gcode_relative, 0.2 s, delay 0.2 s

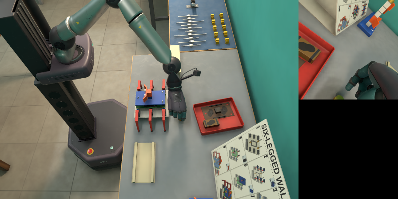R 538 -364 42, 0 0 -100, -2 -100 0, 20, tips 15 22 124, 16 71 125, 6 44 74, -10 40 66, -21 39 60. Base. Camera 426 -919 972, -2 58 -81, 98 -13 -12

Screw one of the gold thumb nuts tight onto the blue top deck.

G91 G1 X-0.1 Y1.2 Z-9.8 A0.0 B0.0 C0.0 S20.0
